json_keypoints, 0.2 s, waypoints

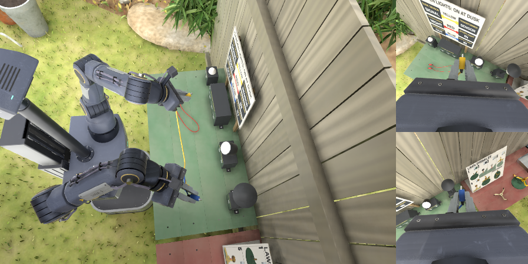R 497 -328 581, 66 -29 -70, -40 -92 0, 14. L 500 33 557, 63 30 -71, 43 -90 0, 14. Base. Camera 471 -425 1315, 8 38 -92, 100 -9 5
{"right": {"points": [418.0, -293.1, 664.5, 503.7, -312.1, 580.9, 490.1, -343.0, 580.8]}, "left": {"points": [424.3, -2.8, 642.8, 507.6, 18.0, 557.3, 493.1, 48.5, 557.2]}, "base": [0.0, 0.0, 0.000]}

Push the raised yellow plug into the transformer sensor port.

{"right": {"points": [415.7, -298.1, 678.5, 500.9, -321.9, 596.8, 493.3, -340.4, 596.8]}, "left": {"points": [421.7, 15.3, 655.8, 502.8, 40.5, 570.4, 494.7, 58.8, 570.5]}, "base": [0.2, -0.7, 0.000]}
